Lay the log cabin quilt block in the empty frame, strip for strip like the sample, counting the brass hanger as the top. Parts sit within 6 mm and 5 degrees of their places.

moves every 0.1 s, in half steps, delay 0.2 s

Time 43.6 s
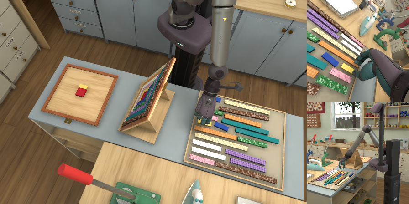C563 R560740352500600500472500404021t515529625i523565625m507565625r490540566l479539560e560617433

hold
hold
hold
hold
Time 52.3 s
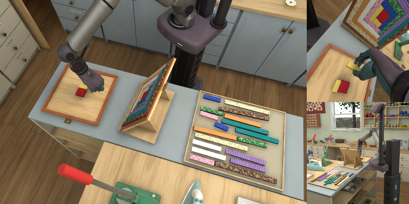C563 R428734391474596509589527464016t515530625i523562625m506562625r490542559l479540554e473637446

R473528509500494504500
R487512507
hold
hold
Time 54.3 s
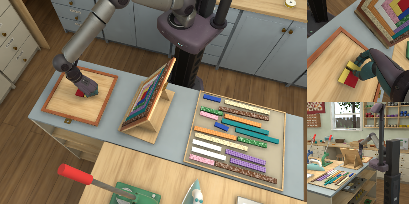C563 R419749393472596508592529474016t515530625i523562625m506562625r490542559l479540554e466650443

Rt500502500m500499500
Rt500499500i500501500m500501500
Rt500497500i500503500m500504500
Rt500496500i500505500m500504500
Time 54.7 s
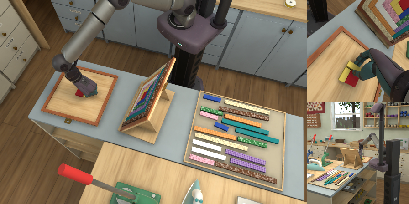C563 R418750393472596507592529474017t515530625i523563625m506562625r490542559l479540554e465651443

Ri500503500
Rt500498499m500503500r500500502l500500502
Rt500500499r500498503l500499504
Rm500501500r500498504
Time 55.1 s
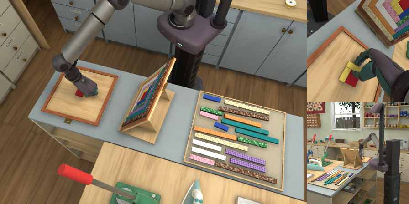C563 R418750393472596507592529474025t515526625i523567625m507566626r490542559l479540554e465651443

hold
Rr500500502l500500502
Rr500500502
hold
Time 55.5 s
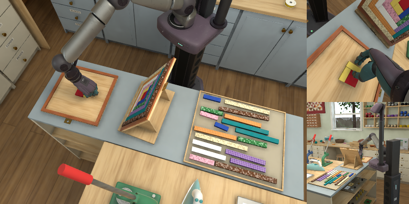C563 R418750393472596507592529474026t515526624i523567625m507567626r490540564l479539558e465651443

Rr500500502
Rr500501501
hold
Ri500501500
R502492502
R502480502
R510468499498502500500t500499500i500501500m500501500
R525460493498504500500
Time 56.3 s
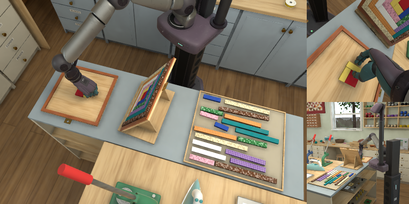C563 R418750393472596507592529474026t515526624i523567625m507567626r490540566l478539559e465651443

R548448485498510500500e532448497
R573432476498516498500
R594412468498524498500
R610398463498532498500
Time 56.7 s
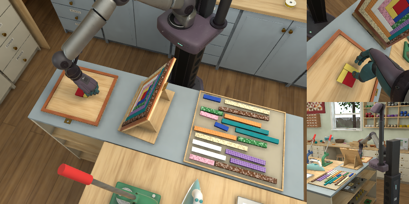C563 R421744392472596507592529472028t515525624i523568625m507568626r490540566l478539559e468645444

R619388460496538498500
R621386459494544497500
R621384459494548497500
R621382459494552497500
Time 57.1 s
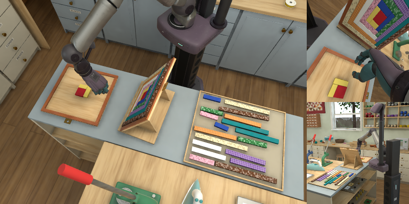C563 R437729386474596511586528458028t515525624i523568625m507568626r490540566l478539559e479630446

R621382459494554499500
R621380459494556499500
R621380459492556499500
R621380459492556499500
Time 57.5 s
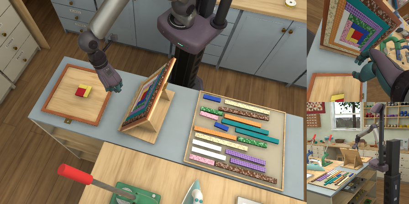C563 R457710379478597514571526434028t515525624i523568625m507568626r490540566l478539559e496615450

R621382461492556499500
R621384461492556499500
R625388459492556499500
R631396458492554497500
